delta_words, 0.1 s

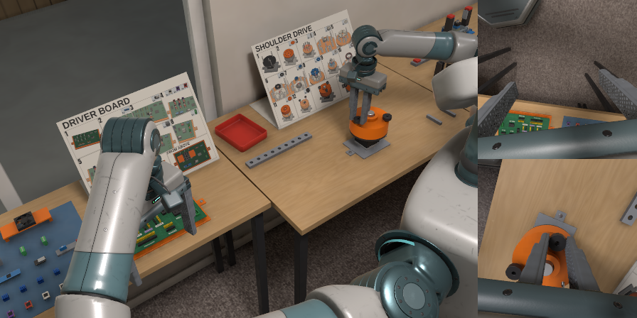R 298 910 1184, 0 100 0, -74 0 67, 26. L -190 688 534, 0 100 0, -64 0 -77, 128. Base. Camera 1046, -5 66 75, 100 8 0

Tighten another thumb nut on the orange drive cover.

R left 1 tipaway 0 open 10 L right 0 B500500500
